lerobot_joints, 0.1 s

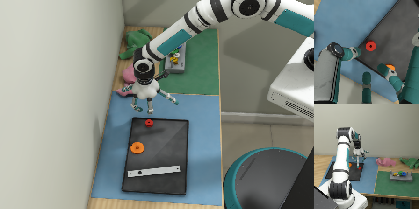R joints -37 56 78 0 47 -71, 568 384 118, 0 0 -100, -32 95 0, 46, tips 0 -31 147, 113 -36 129, 18 25 146, -18 25 147, -113 -37 129. Torso joints 808. Camera -72 1106 1307, 40 -49 -78, -80 -60 -3
{"j1.pos": -37.0, "j2.pos": 55.5, "j3.pos": 77.8, "j4.pos": -0.1, "j5.pos": 46.5, "j6.pos": -71.4, "grip.pos": 29, "thumb_x.pos": 0.0, "thumb_y.pos": -30.8, "thumb_z.pos": 146.7, "index_x.pos": 113.1, "index_y.pos": -36.3, "index_z.pos": 128.8, "middle_x.pos": 18.1, "middle_y.pos": 25.2, "middle_z.pos": 146.4, "ring_x.pos": -18.0, "ring_y.pos": 25.1, "ring_z.pos": 146.6, "little_x.pos": -112.6, "little_y.pos": -36.6, "little_z.pos": 129.3, "t1.pos": 808.1}

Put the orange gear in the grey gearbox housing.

{"j1.pos": -40.3, "j2.pos": 57.6, "j3.pos": 73.9, "j4.pos": -0.2, "j5.pos": 48.5, "j6.pos": -70.1, "grip.pos": 29, "thumb_x.pos": 0.0, "thumb_y.pos": -30.8, "thumb_z.pos": 146.7, "index_x.pos": 113.4, "index_y.pos": -36.9, "index_z.pos": 128.7, "middle_x.pos": 18.1, "middle_y.pos": 25.3, "middle_z.pos": 146.4, "ring_x.pos": -18.1, "ring_y.pos": 24.6, "ring_z.pos": 146.6, "little_x.pos": -113.0, "little_y.pos": -36.9, "little_z.pos": 129.0, "t1.pos": 808.1}
